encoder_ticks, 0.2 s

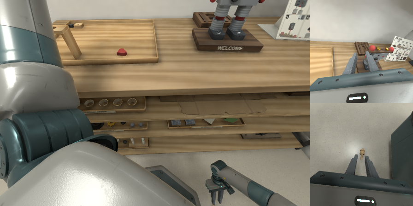R joints 40 23 -103 70 -119 82 -162, 339 -261 76, -39 -40 -83, -71 71 0, 30. L joints 139 49 -88 119 -103 93 105, 587 264 1059, 87 10 -48, 35 -81 46, 35. Torso joints 325. Base. Head 36 51. Camera 115 46 1044, 51 37 -78, 59 -81 0
2507,2309,879,2848,689,2977,210,30,3628,2608,1043,3407,877,3102,3247,35,325,0,0,2048,2461,2627

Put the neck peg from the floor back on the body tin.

2495,2297,879,2810,689,2958,197,24,3628,2609,1043,3407,877,3102,3248,35,325,0,0,2048,2461,2627
